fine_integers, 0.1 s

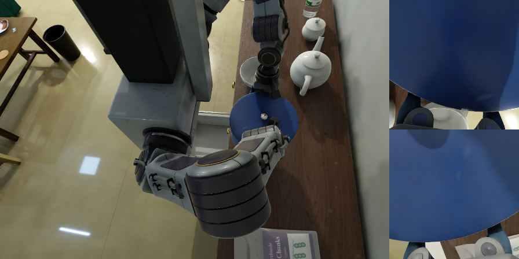R 270 -101 936, 0 22 -98, 100 0 0, 72. L 271 101 936, 0 -23 -97, -100 0 0, 72. Base. Camera 207 -338 1605, -20 41 -89, 98 16 -14
27009,-10132,93576,-21035,-21069,-2370,7200,27070,10100,93627,21003,-21009,2400,7200,0,0,0

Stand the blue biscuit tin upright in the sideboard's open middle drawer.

27018,-9397,93757,-20927,-20936,-2563,7200,27034,9398,93725,20892,-20886,2592,7200,0,0,0
